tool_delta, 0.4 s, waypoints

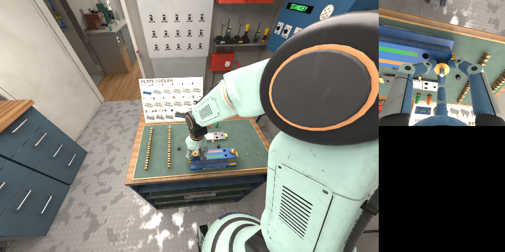R 30 571 317, 0 100 0, -97 0 25, 25, tips 0 -21 146, 18 11 146, -18 10 146. Base. Head -5 49. Camera 680, 0 75 66, 100 0 0

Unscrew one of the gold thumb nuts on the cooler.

R500501499500500391486t500516492i480488489m520489489 B500500500
